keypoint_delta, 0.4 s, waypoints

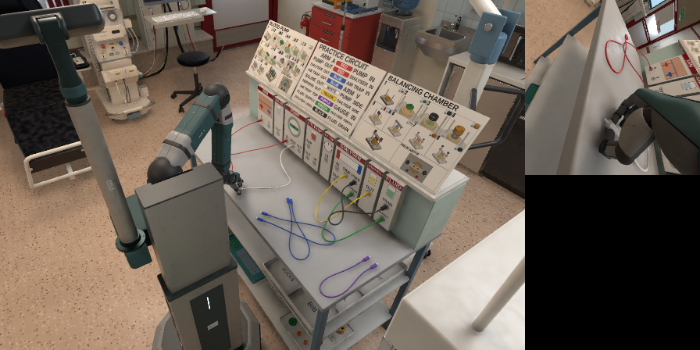R -105 1130 1244, 41 91 0, 2 -1 100, 4, tips 17 30 106, 19 55 106, 7 43 73. Base. Camera 1978, 0 64 77, 100 0 0

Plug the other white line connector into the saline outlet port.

R499504499501499502501500493t500506499i501493498m500500496 B500500500
